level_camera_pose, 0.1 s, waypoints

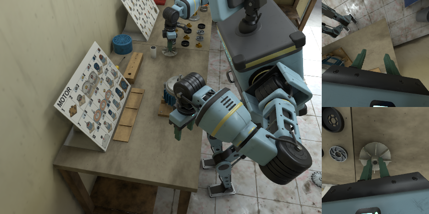R 58 881 1292, 0 100 0, 17 0 -98, 20. L 84 697 520, 0 100 0, -71 0 -70, 52. Base. Camera 927, 0 74 67, 100 -1 0
R515720573500600500517500402020 L521674380500600500429500430052 B500500500

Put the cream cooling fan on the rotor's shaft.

R513710569500600500518500402000
